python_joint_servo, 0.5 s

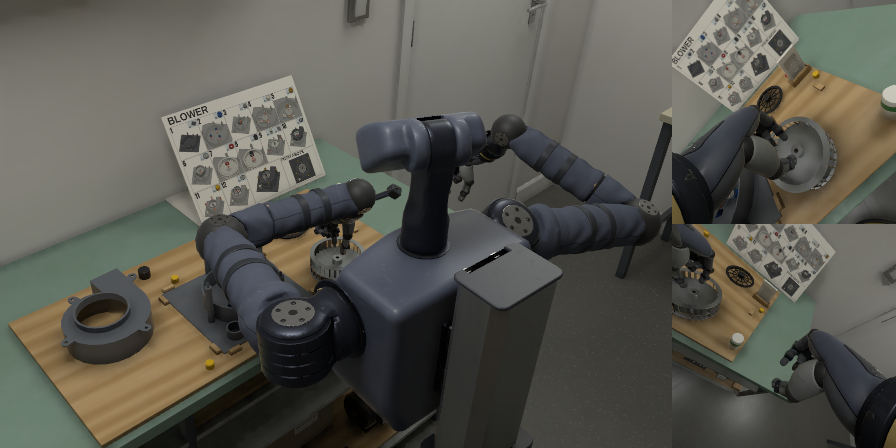R joints 121 111 -103 128 83 -74 14, 372 -445 184, 0 0 -100, 100 7 0, 12, tips 15 27 124, 15 66 125, 6 44 74, -10 40 66, -22 39 59. L joints 84 -8 -93 88 47 -86 88, 476 -185 87, 0 0 -100, -98 18 0, 14, tips 15 -26 124, 15 -68 126, 7 -43 74, -10 -40 66, -21 -39 60. Torso joints 631. Base. Camera -538 649 1050, 64 -52 -57, -62 -79 2
right.servo_j([2.113, 1.940, -1.795, 2.233, 1.444, -1.283, 0.241])
right.gripper.move(0.012)
right.move_thumb(0.015, 0.027, 0.124)
right.move_index(0.015, 0.066, 0.125)
right.move_middle(0.006, 0.044, 0.074)
right.move_ring(-0.010, 0.040, 0.066)
right.move_little(-0.022, 0.039, 0.059)
left.servo_j([1.464, -0.137, -1.619, 1.543, 0.822, -1.497, 1.536])
left.gripper.move(0.014)
left.move_thumb(0.015, -0.026, 0.124)
left.move_index(0.015, -0.068, 0.126)
left.move_middle(0.007, -0.043, 0.074)
left.move_ring(-0.010, -0.040, 0.066)
left.move_little(-0.021, -0.039, 0.060)
torso.move(0.631)
base.move(0.000, 0.000, 0.000)

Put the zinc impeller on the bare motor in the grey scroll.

right.servo_j([2.113, 1.939, -1.794, 2.233, 1.444, -1.284, 0.243])
right.move_thumb(0.015, 0.028, 0.124)
right.move_little(-0.021, 0.039, 0.059)
left.gripper.move(0.084)
left.move_thumb(0.015, 0.011, 0.124)
left.move_index(0.021, -0.103, 0.125)
left.move_middle(0.006, -0.095, 0.125)
left.move_ring(-0.010, -0.040, 0.065)
